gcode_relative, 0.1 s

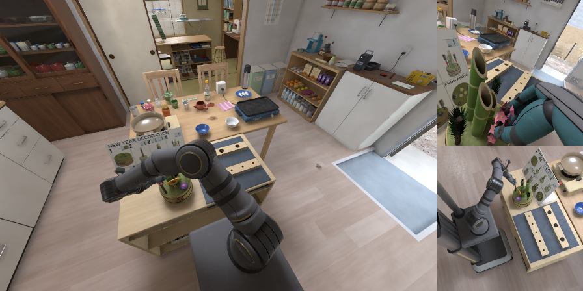R 435 267 247, 43 3 -90, 8 -100 0, 14, tips 13 23 105, 18 51 106, 3 48 105. Base. Camera 14 131 848, 63 -25 -73, -36 -93 0

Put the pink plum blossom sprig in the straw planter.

G91 G1 X0.3 Y-0.2 Z-2.6 A0.0 B0.0 C0.0 S0.0
